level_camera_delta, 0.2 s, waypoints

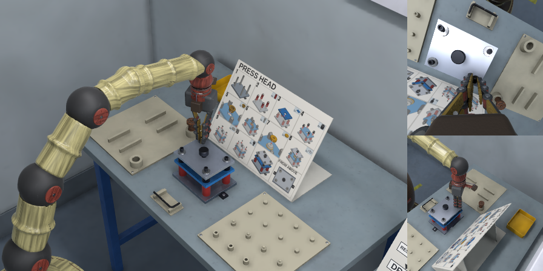R -22 1344 1566, 0 100 0, -92 0 39, 10. Base. Camera 1470, -1 65 76, 100 1 0

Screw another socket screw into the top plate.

R500500500500506500511 B500500500
